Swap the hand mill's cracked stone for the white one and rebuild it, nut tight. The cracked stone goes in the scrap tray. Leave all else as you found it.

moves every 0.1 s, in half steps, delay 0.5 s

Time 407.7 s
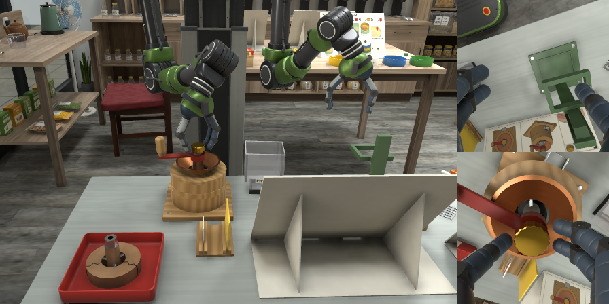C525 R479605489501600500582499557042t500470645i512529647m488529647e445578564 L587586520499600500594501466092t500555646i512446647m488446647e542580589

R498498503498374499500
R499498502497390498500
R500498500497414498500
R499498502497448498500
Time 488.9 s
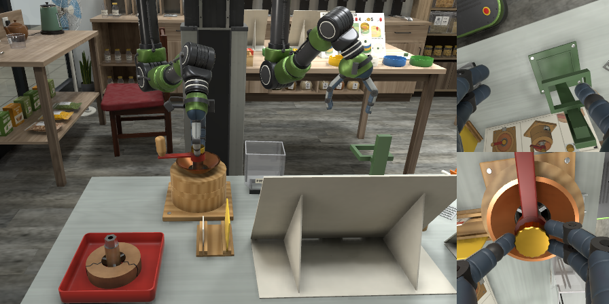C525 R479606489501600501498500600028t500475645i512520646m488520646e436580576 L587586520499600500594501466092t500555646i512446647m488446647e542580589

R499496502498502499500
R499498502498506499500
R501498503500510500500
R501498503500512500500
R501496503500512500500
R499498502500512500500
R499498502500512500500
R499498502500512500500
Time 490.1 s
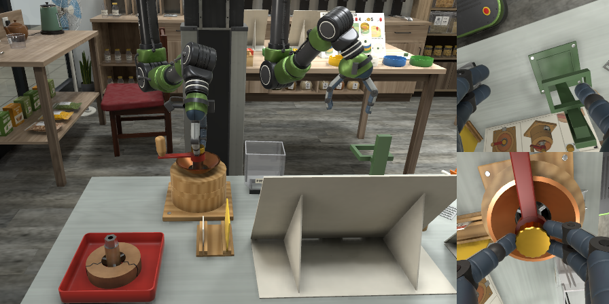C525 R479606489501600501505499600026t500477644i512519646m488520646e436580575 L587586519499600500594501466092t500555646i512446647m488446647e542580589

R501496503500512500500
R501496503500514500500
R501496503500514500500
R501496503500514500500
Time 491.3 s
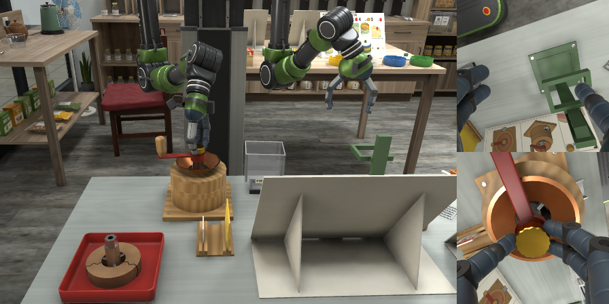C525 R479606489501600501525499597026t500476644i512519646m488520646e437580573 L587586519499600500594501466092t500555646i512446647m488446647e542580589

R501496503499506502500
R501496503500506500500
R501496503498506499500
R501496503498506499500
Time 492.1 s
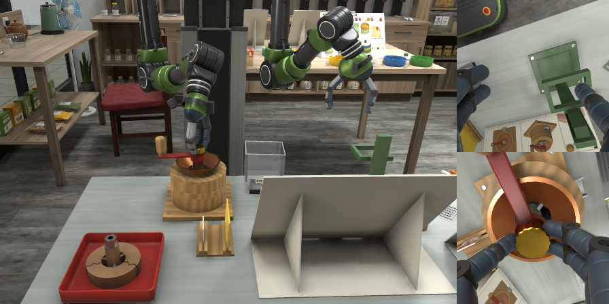C525 R479606489500600501529499596026t500476644i512519646m488520646e438579573 L587586519499600500594501466092t500555646i512446647m488446647e542580589

R503496502498514499500
R504496500498512499500
R504496500500512500500
R504496500500512500500
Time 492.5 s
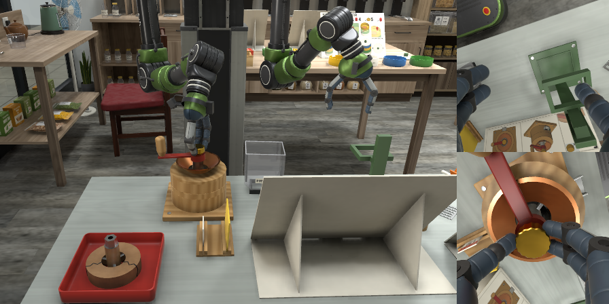C525 R479606489501600500532499595026t500476644i512518646m488520646e438579573 L587586520499600500594501466092t500555646i512446647m488446647e542580589

R504496500500514500500t500526489i500480491m500476490
hold
R504496500498508499500
R504496500498506499500
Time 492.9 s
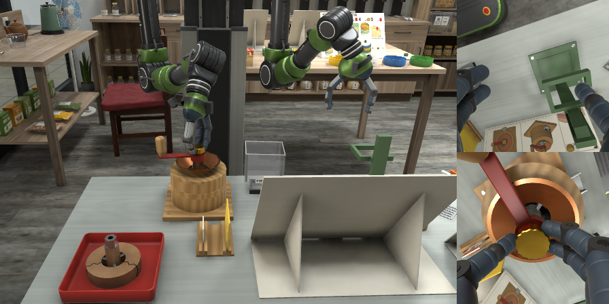C525 R478606489501600500539499592025t500477644i512517646m488521646e438579572 L587586520499600500594501466092t500555646i512446647m488446647e542580589

R504496500498506499500
R504496500498506499500
R504496500498506499500
R504496500500506500500
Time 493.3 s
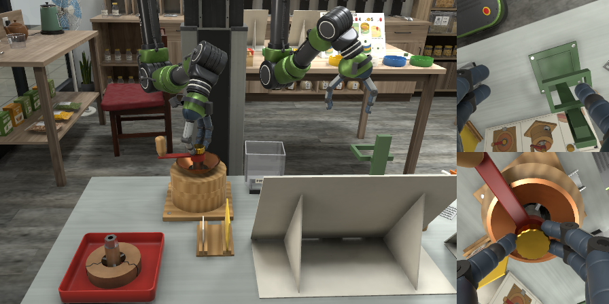C525 R478606489500600501544499590025t500476644i512517646m488521646e439579571 L587586520499600500594501466092t500555646i512446647m488446647e542580589

R504496500500506500500
R504496500500506500500
hold
R504496500498506499500
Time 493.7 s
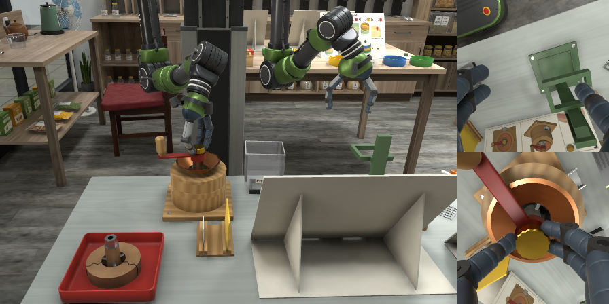C525 R478606489501600501547499588025t500476644i512517646m488520646e439579571 L587585520499600500594501466092t500555646i512446647m488446647e542580589

R504496500498506499500
R504496500498510499500
R504496500500512500500
R503496499500512500500
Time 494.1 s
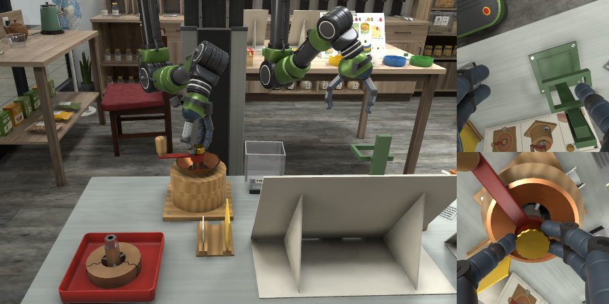C525 R478606489501600501549499587025t500476644i512517646m488520646e440579571 L587586519499600500594501466092t500555646i512446647m488446647e542580589

R503496499500512500500
R503496499497510501500
R504496498497508501500
R504496498498508499500
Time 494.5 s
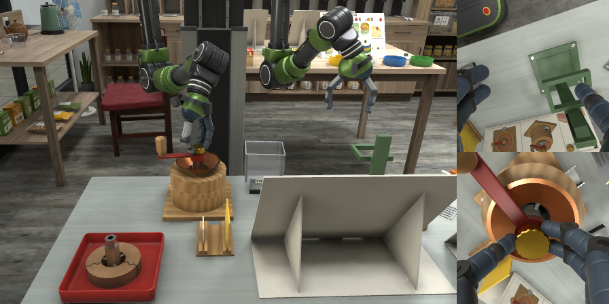C525 R478606489501600501551499586025t500476644i512517646m488521646e440579570 L587585520499600500594501466092t500555646i512446647m488446647e542580589

hold
R504496498498506499500
R504496498500506500500
R504496498499510502500
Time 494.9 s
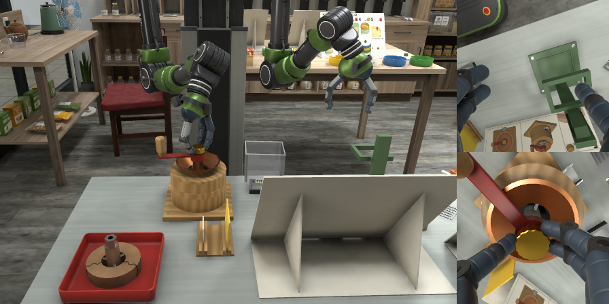C525 R478606489501600501556499583025t500477644i512517646m488521646e440579570 L587586520499600500594501466092t500555646i512446647m488446647e542580589

R504496498500512500500
R504496498498514499500
R504496498498514499500
R501496498497514501500
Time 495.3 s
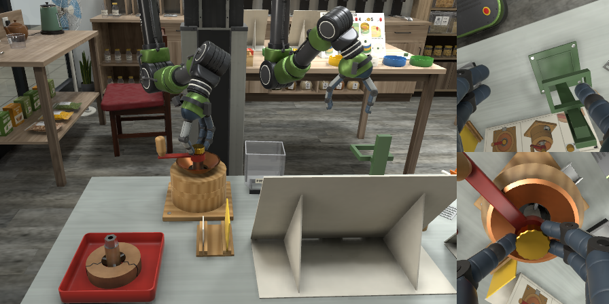C525 R478606489501600501558499581025t500477644i512517646m488521646e441579569 L587586520499600500594501466092t500555646i512446647m488446647e542580589

R501496498497514501500
R501496498500514500500
R503496499500512500500
R503496499500510500500
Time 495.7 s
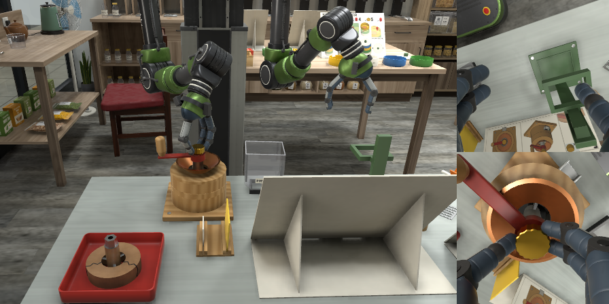C525 R479606489501600501562499578025t500477644i512517646m488520646e441579569 L587586520499600500594501466092t500555646i512446647m488446647e542580589

R503496499498508499500
R503496499498508499500
hold
R502496501500508500500
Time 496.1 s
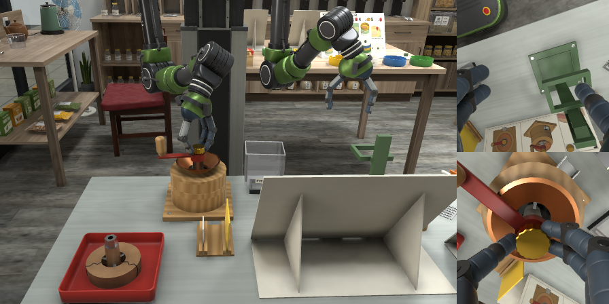C525 R479606489500600500568499574025t500477644i512517646m488520646e442579568 L587586520499600500594501466092t500555646i512446647m488446647e542580589

R499498502500498500500
hold
hold
hold
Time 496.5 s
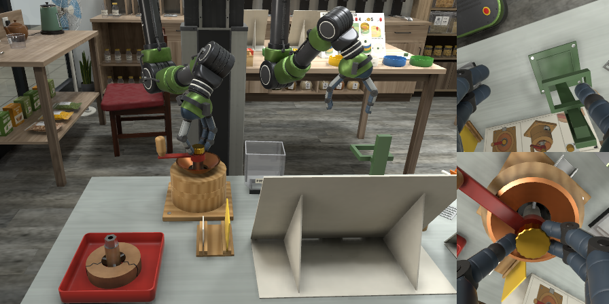C525 R479606489501600500571499571025t500476644i512517646m488520646e442578567 L587586519499600500594501466092t500555646i512446647m488446647e542580589

hold
R502498501500504500500
R502498501500506500500
R502498501500508500500
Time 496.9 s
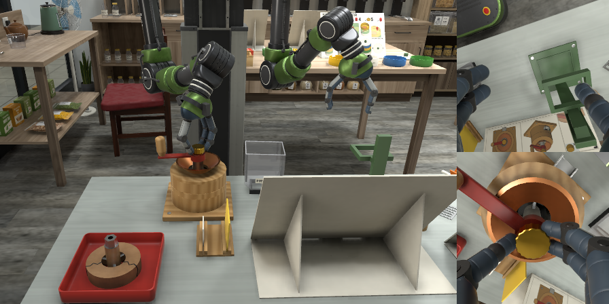C525 R479606489501600501570499571025t500477644i512517646m488520646e442578567 L587586519499600500594501466092t500555646i512446647m488446647e542580589

R501498503500508500500
R502498501500508500500
R502498501498508499500
R502498501498508499500
hold
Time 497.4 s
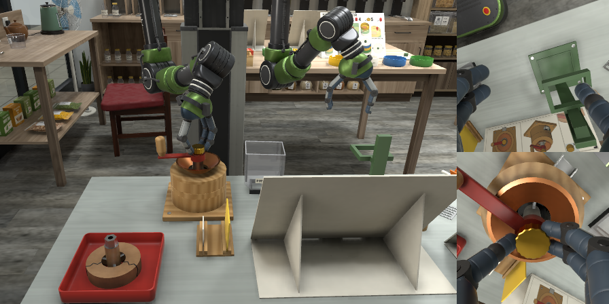C525 R479606489501600501571499571025t500476644i512517646m488520646e442578567 L587586520499600500594501466092t500555646i512446647m488446647e542580589

R499498502500498500500
hold
hold
hold
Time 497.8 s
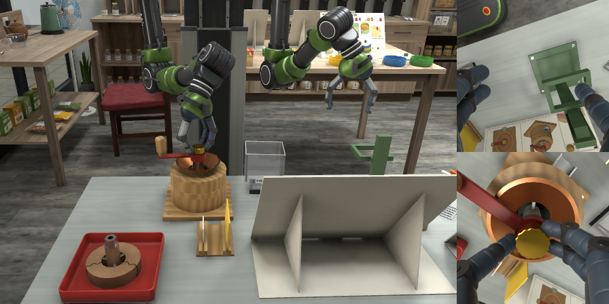C525 R479606489501600501573499569025t500476644i512517646m488520646e443578567 L587586519499600500594501466092t500555646i512446647m488446647e542580589

hold
Rt500515495i500489496m500486495
Rt500501500i500499500m500499500
Rt500499500i500501500m500501500
